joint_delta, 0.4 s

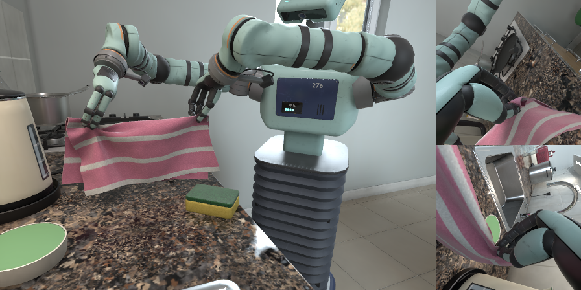R joints 81 73 -55 83 99 -64 -4, 661 -327 164, 36 -28 -89, 71 70 6, 0, tips 14 36 103, 18 47 105, 3 46 105. L joints 109 17 -75 53 -61 75 82, 501 -181 164, 10 -30 -95, 55 81 -20, 0, tips 13 -34 103, 17 -46 104, 4 -46 105. Torso joints 222. Camera 1005 99 266, -87 -40 -28, -42 91 2

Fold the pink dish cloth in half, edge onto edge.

R415570513563506563472500t501508497i499492497m500498499 L484463480552484408581501t500497499i500502499m500501499
